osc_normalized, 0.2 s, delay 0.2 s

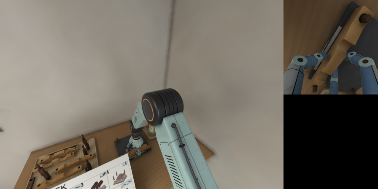R 501 -16 52, 5 0 -100, 100 0 5, 40, tips 0 -18 146, 22 24 149, -22 24 148. Base. Camera 50 168 743, 80 -41 -44, -45 -89 0

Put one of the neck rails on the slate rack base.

[0.000, 0.000, 0.000, 0.000, 0.000, 0.000, 0.02, 0.000, 0.000, 0.000, -0.013, -0.039, 0.004, -0.001, -0.029, 0.003, 0.000, 0.000, 0.000]
